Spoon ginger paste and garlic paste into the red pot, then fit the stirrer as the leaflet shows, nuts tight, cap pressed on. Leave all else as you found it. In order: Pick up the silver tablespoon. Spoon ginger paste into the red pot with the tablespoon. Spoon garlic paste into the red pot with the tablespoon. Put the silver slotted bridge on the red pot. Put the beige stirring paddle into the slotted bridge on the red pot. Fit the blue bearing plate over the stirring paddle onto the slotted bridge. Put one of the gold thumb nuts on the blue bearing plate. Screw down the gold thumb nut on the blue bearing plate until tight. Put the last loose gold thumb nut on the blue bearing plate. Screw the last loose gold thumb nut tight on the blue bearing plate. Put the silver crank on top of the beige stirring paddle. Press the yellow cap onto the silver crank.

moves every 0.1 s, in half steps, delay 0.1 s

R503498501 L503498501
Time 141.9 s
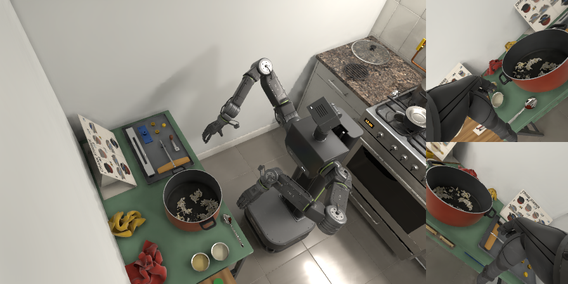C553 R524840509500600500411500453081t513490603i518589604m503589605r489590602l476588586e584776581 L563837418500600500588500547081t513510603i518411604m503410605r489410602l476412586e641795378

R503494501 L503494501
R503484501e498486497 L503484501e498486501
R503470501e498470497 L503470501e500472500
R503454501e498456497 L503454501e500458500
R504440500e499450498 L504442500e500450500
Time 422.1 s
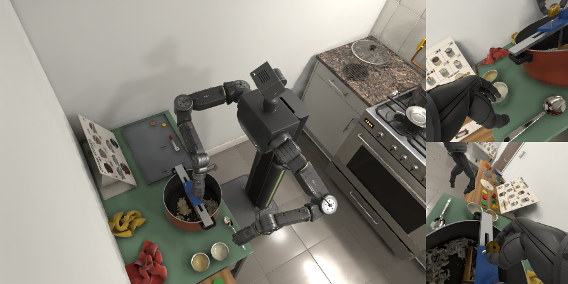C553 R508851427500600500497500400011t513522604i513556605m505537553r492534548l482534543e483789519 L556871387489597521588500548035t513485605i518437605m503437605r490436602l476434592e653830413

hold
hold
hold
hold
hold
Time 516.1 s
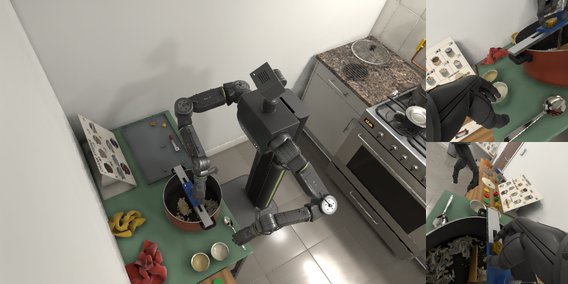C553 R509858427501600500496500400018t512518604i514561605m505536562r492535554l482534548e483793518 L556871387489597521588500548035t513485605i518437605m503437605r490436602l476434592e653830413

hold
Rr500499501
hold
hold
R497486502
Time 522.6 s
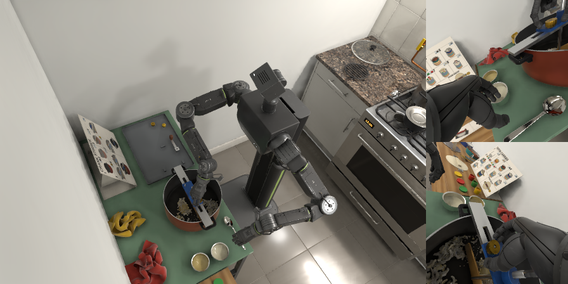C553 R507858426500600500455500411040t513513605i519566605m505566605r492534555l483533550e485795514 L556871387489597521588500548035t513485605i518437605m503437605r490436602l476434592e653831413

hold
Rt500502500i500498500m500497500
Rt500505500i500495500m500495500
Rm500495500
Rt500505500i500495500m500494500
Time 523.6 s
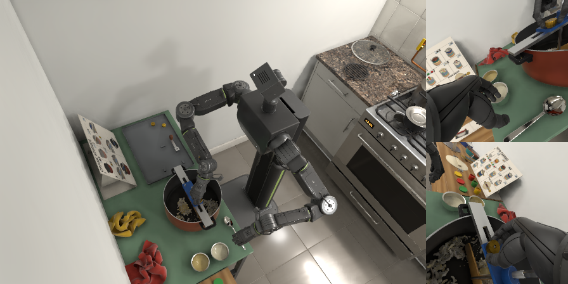C553 R507858426500600500455500411022t513521605i520557606m505556606r492534555l483533550e485795514 L556871387489597521588500548035t513485605i518437605m503437605r490436602l476434592e653831413

Rt501516495i499493498m500493496r500500498l500500498
Rt502524491i499489496m499489494
Rr500500497l500500498
Rt503524491i498487496m499488495l500500498
Rt503523492r500500498
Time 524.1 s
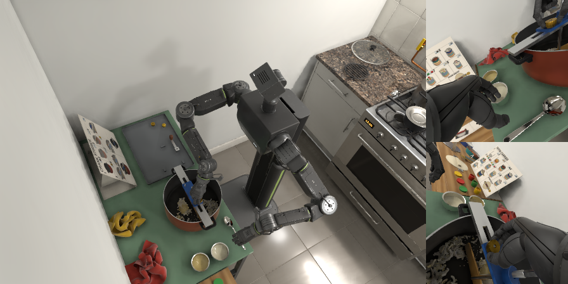C553 R507858426500600500455500411019t513524604i520556605m505554605r492534553l482533548e485795514 L556871387489597521588500548035t513485605i518437605m503437605r490436602l476434592e653831413

Rr500500498l500500498
hold
Rm500489496r500500498l500501498
hold
Rr500500498l500501498
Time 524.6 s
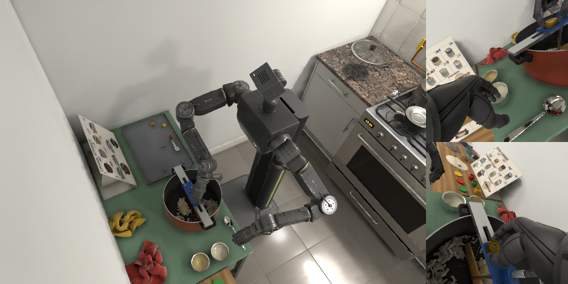C553 R507858426500600500455500411019t513523604i520556605m504554605r492534550l482534545e485795514 L556871387489597521588500548035t513485605i518437605m503437605r490436602l476434592e653831413

R504496502
Rt503521493i499488497m500490496r500501498l500501498
Rt502516495i499490497m501492497
Rt503519494i499489497
Rt503521493i498488496m500490496r500501499
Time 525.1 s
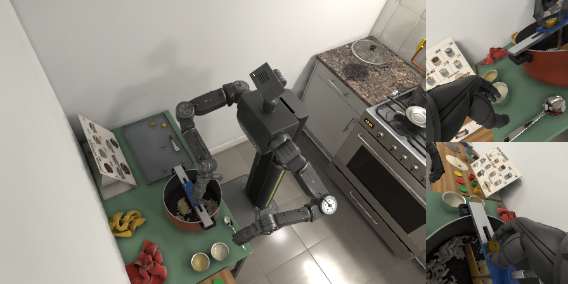C553 R507858426500600500455500411019t513523604i520556606m505554605r492534548l482535543e485795514 L556871387489597521588500548035t513485605i518437605m503437605r490436602l476434592e653831413

Rt503524491i498487496m499489495
Rr499501500
Rr499501500
hold
hold
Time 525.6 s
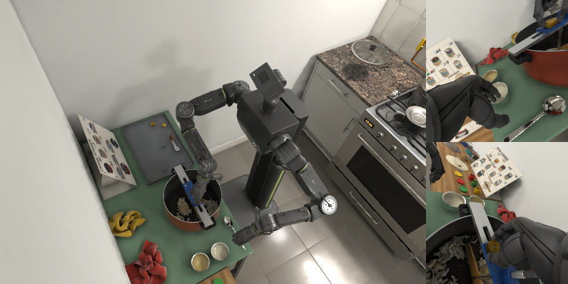C553 R507858426500600500455500411019t513523604i520555605m504554605r491536547l482535543e485795514 L556871387489597521588500548035t513485605i518437605m503437605r490436602l476434592e653831413

R503496501500506500500
R503496501500514500500
R503496501500522500500
R503496501500526500500
R503496501500526500500
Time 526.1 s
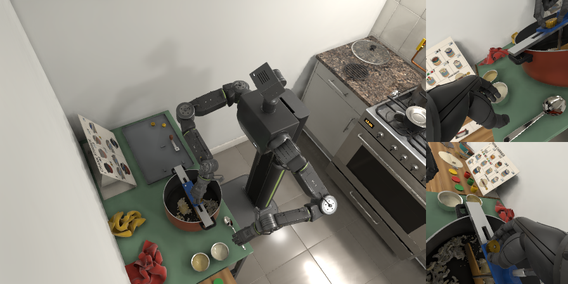C553 R507858426500600500448500415018t511523604i520555605m504554605r491536547l482535543e486796513 L556871387489597521588500548035t513485605i518437605m503437605r490436602l476434592e653831413

R503496501498526501500
R503496501498528501500t507524492
R503496501500528500500e513498479
R503494501500528500500t509524491e514488476
R503494501500528500500e515476473
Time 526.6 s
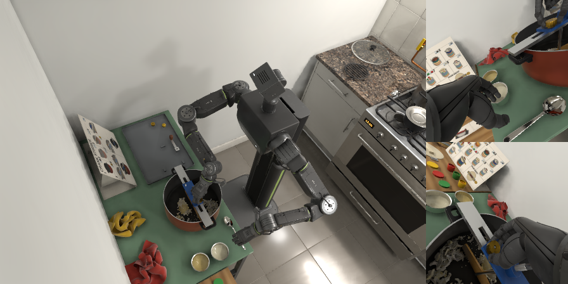C553 R508858426500600500433500426018t509523604i520554605m504554605r491536547l482535543e488797510 L556871387489597521588500548035t513485605i518437605m503437605r490436602l476434592e653831413

R503494501500528500500e515470470
R503494501500528500500t511525491e517464469
R501494502498526501500e516470472
R501494502498520501500
R501496502500514500500
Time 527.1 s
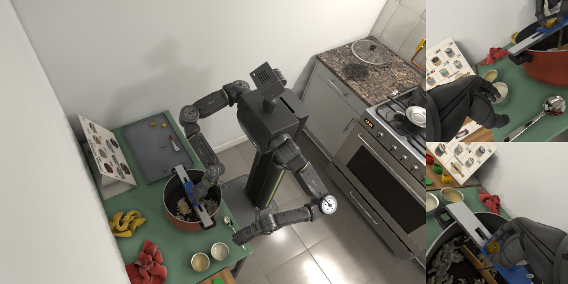C553 R508858426500600500420500440018t509523604i520554605m504554605r491536547l482535543e491791505 L556871387489597521588500548035t513485605i518437605m503437605r490436602l476434592e653830413

R501496502501512502500t512525491
R501496502500510500500
R499496503500510500500e504514495
R499496503500508500500e502514499
hold
